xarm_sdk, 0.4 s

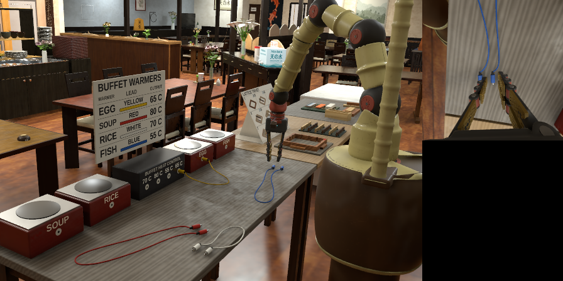R 496 -248 61, -1 1 -100, 96 28 0, 27. Base. Camera -243 1490 674, 50 -82 -28, -84 -54 4
arm.set_servo_cartesian([496.4, -248.3, 61.1, -179.8, -0.4, 106.3])
arm.set_gripper_position(177)
base.move(0.0, 0.0, 0.0)

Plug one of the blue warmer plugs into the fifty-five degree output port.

arm.set_servo_cartesian([495.1, -248.5, 55.2, -180.2, -0.2, 106.0])
base.move(-0.1, 0.0, 0.0)
